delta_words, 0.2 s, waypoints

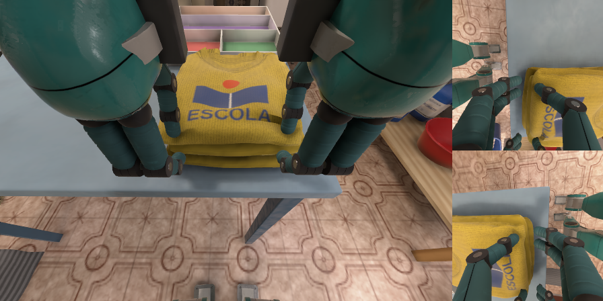R 77 145 118, 1 99 15, -1 15 -99, 23, tips 0 -23 145, 12 18 146, -12 18 146. L -65 145 116, 0 99 15, 1 -15 99, 20, tips 0 19 145, 12 -17 147, -12 -18 147. Base. Head 0 54. Camera 209, 0 81 58, 100 0 0

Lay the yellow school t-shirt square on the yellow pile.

R up 3 close 1t500501500i500500500m500500500 L up 3 open 1t500501500i500500500m500500500 B500500500 E500499
